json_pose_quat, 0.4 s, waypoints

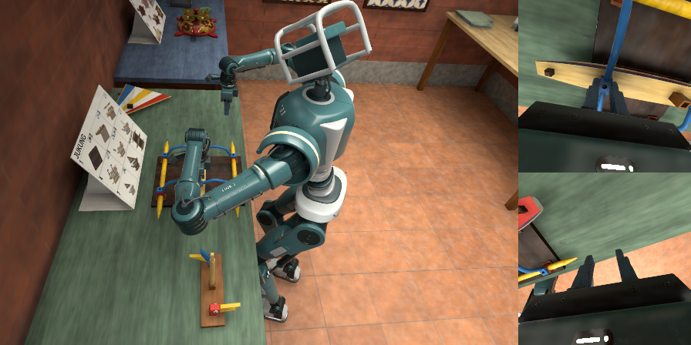R 429 -231 139, 0 -1 -100, 31 -95 1, 40. L 360 185 102, 0 0 -100, 43 -90 0, 19. Base. Camera -71 985 1062, 18 -69 -70, -94 -34 9
{"right": {"position": [0.429, -0.231, 0.139], "rotation": [0.003, 0.988, 0.155, -0.002], "gripper": 0.040}, "left": {"position": [0.360, 0.185, 0.102], "rotation": [0.001, 0.975, 0.222, -0.002], "gripper": 0.019}, "base": [0.000, 0.000, 0.000]}

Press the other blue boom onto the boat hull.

{"right": {"position": [0.428, -0.231, 0.139]}, "left": {"position": [0.359, 0.186, 0.095], "gripper": 0.000}}
